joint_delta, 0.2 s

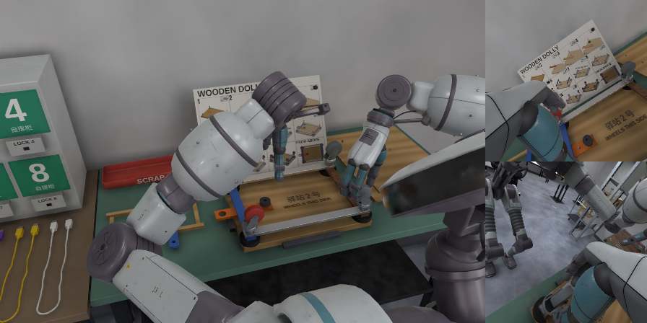R joints 131 54 -88 109 127 -79 -65, 614 -144 126, -1 -2 -100, -48 88 -1, 54, tips 21 21 153, 30 96 155, 6 95 155. L joints 106 33 -45 122 52 -115 61, 689 86 213, 0 0 -100, -100 0 0, 119, tips 21 14 152, 30 -130 154, 6 -130 154. Torso joints 278. Base. Camera -89 341 771, 80 -19 -57, -25 -97 -3

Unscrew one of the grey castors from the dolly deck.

R524562475573411646747510t500496500i500504500m500504500 L499500499499499501499500 B500500500
